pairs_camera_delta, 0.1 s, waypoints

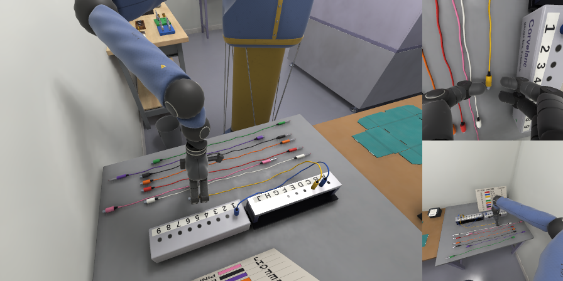R -49 178 658, -3 81 59, 20 58 -79, 25, tips 0 -25 159, 15 23 160, -15 23 160. Base. Camera 652, -5 -68 -73

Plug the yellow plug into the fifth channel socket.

position x=-5 y=+7 z=+8 rotation rx=-0.1 ry=-0.5 rz=+0.6 grip=+1 thumb thumb_x=+0 thumb_y=-1 thumb_z=+1 index index_x=+0 index_y=+0 index_z=+0 middle middle_x=+0 middle_y=+0 middle_z=+0 | base forward=+0 left=+0 turn_left=+0.0
